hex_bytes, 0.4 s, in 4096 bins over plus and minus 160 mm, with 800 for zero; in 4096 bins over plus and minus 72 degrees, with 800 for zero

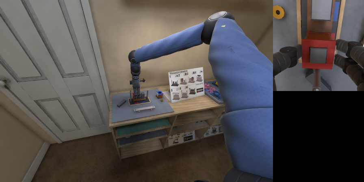R -9 534 670, 0 100 0, 21 0 -98, 50, tips 0 -36 176, 15 36 178, -15 37 178. Camera 630, 0 59 81, 100 0 0

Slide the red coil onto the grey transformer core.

7FE7FC8018008008009AA80068585C80094583E80094583F
